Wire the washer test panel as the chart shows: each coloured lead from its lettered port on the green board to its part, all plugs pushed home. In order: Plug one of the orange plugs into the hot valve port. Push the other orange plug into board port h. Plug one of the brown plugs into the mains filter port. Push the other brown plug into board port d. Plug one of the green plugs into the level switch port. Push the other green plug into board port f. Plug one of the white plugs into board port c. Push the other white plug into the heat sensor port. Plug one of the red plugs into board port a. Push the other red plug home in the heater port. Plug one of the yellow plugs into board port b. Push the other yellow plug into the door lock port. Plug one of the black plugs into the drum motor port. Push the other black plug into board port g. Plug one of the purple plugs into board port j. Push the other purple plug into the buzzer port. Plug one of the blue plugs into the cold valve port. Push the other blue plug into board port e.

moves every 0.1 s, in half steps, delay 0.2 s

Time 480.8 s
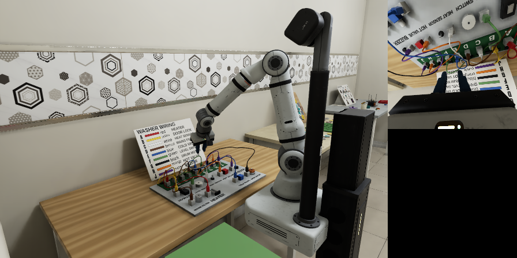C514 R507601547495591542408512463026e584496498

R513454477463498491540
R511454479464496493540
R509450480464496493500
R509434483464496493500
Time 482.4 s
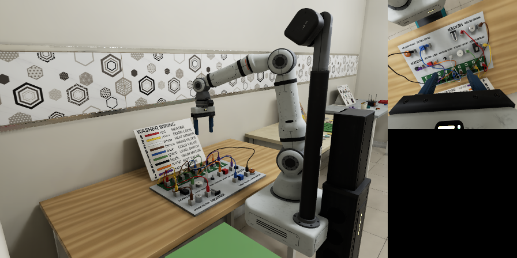C514 R511577539503600494411501455070e588495499

hold
hold
hold
hold
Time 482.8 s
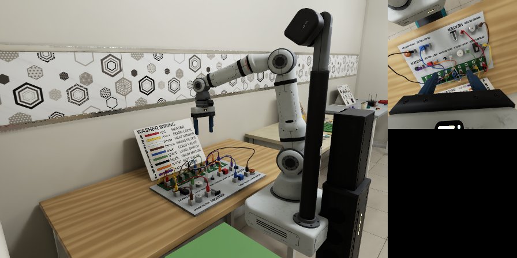C514 R511577539503600494411501455070e588495499

done
